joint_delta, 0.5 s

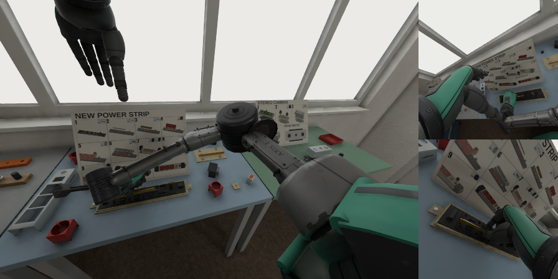R joints 101 19 -112 98 49 -84 111, 539 -34 49, 5 -7 -100, 92 -39 7, 0, tips 15 42 124, 16 54 126, 6 44 66, -10 41 60, -21 40 54. L joints 113 3 -60 82 61 -112 66, 492 -74 424, 0 0 -100, -100 0 0, 96, tips 15 12 123, 21 -106 124, 4 -106 125, -13 -107 122, -28 -104 102. Torso joints 220. Base. Camera 144 -53 509, 66 -51 -55, -57 -82 9

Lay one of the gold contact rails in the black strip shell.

R501513495517490499506500t501506498i501494498m500500500r500500500l501500500 B500500500
